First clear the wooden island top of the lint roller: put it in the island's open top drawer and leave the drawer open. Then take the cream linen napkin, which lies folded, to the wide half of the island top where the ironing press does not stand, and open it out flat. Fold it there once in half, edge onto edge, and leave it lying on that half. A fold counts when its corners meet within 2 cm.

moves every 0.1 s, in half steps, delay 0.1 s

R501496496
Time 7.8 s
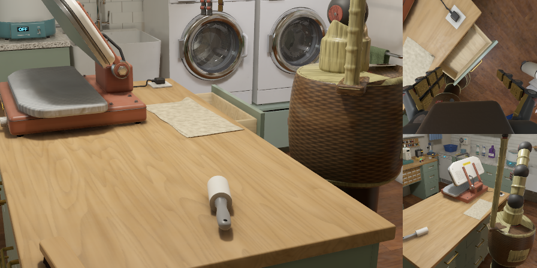C518 R513575862500600500539500592132e577469786

R502498483500502500500
R501500460500504500500
R501504431500506500500
R500506408501510501496
R501508392500512500500
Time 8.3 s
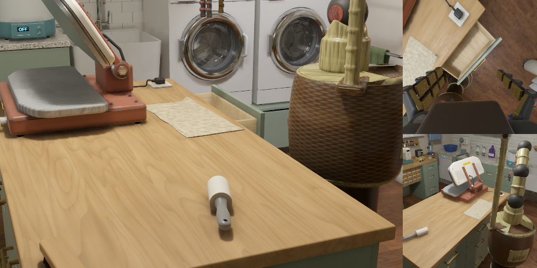C518 R513577853500600500542500591131e578467782

R502510388500512500497
R502512388499512499500
R499512388497512500500
R499510388499512501500
R502510388499512501500
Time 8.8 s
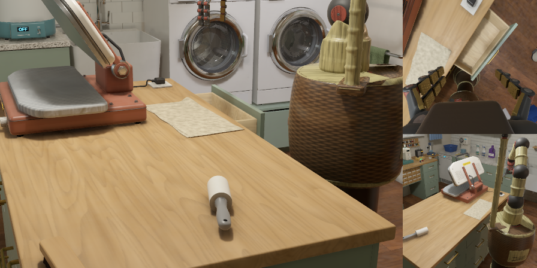C518 R512580824500600500553499585126e583460767

R502510388497512500500
R502512388497512500496
R501512390497512500500
R501510390497512500494
R501510390497514500500
